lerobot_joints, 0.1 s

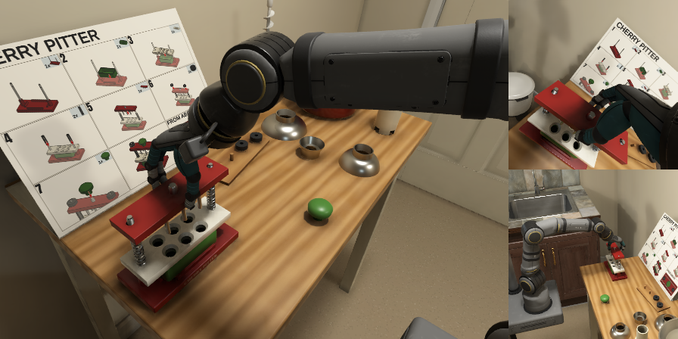R joints 43 3 52 102 -1 39 13, 512 88 142, -2 16 -99, 100 -2 -2, 44, tips 13 9 105, 20 66 105, 5 67 105. Torso joints 388. Base. Camera 230 303 456, 45 -64 -62, -79 -61 5
{"j1.pos": 42.7, "j2.pos": 2.9, "j3.pos": 51.8, "j4.pos": 102.0, "j5.pos": -0.8, "j6.pos": 39.4, "j7.pos": 13.0, "grip.pos": 55, "thumb_x.pos": 12.5, "thumb_y.pos": 9.4, "thumb_z.pos": 104.6, "index_x.pos": 20.1, "index_y.pos": 66.3, "index_z.pos": 105.4, "middle_x.pos": 5.3, "middle_y.pos": 66.7, "middle_z.pos": 105.0, "t1.pos": 388.2, "forward.pos": 0.0, "left.pos": 0.0, "turn_left.pos": 0.0}

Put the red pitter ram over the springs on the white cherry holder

{"j1.pos": 42.9, "j2.pos": 2.9, "j3.pos": 51.6, "j4.pos": 103.5, "j5.pos": 0.1, "j6.pos": 37.7, "j7.pos": 12.3, "grip.pos": 37, "thumb_x.pos": 14.5, "thumb_y.pos": 32.0, "thumb_z.pos": 100.6, "index_x.pos": 19.0, "index_y.pos": 53.5, "index_z.pos": 103.5, "middle_x.pos": 4.7, "middle_y.pos": 56.0, "middle_z.pos": 103.0, "t1.pos": 388.3, "forward.pos": 0.1, "left.pos": -0.1, "turn_left.pos": 0.0}
